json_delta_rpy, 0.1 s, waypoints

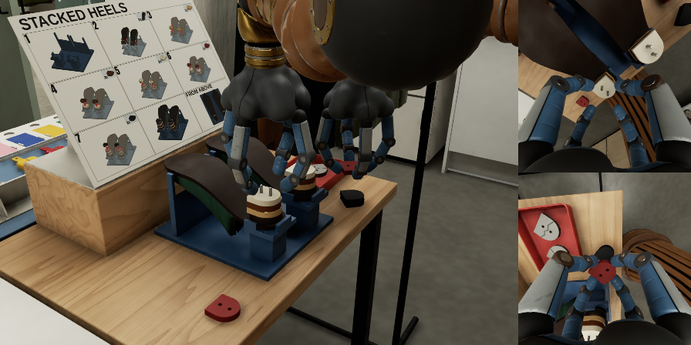R 361 -407 88, 0 -1 -100, -58 82 -1, 39, tips 0 -30 179, 29 0 179, 0 29 179, -31 -1 179. L 420 -150 162, 0 0 -100, -9 -100 0, 58, tips 0 38 179, 39 0 179, 0 -39 179, -38 0 179. Camera 59 504 529, 45 -78 -44, -87 -49 -1

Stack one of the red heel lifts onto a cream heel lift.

{"right": {"position": {"x": 6.3, "y": 19.5, "z": 69.3}, "rotation": {"roll": 0.3, "pitch": 0.2, "yaw": -5.3}, "grip": 0.13, "thumb": {"thumb_x": 0.0, "thumb_y": 9.0, "thumb_z": -3.9}, "index": {"index_x": -12.3, "index_y": 0.1, "index_z": -5.8}, "middle": {"middle_x": -0.7, "middle_y": -14.0, "middle_z": -6.0}, "ring": {"ring_x": 13.5, "ring_y": 0.1, "ring_z": -6.0}}, "left": {"position": {"x": -3.7, "y": 45.9, "z": 7.8}, "rotation": {"roll": 0.1, "pitch": 0.2, "yaw": 0.4}, "thumb": {"thumb_x": 0.0, "thumb_y": -0.3, "thumb_z": 0.0}, "index": {"index_x": 0.1, "index_y": 0.0, "index_z": 0.0}, "middle": {"middle_x": 0.0, "middle_y": -0.1, "middle_z": 0.0}, "ring": {"ring_x": 0.2, "ring_y": 0.0, "ring_z": 0.0}}}
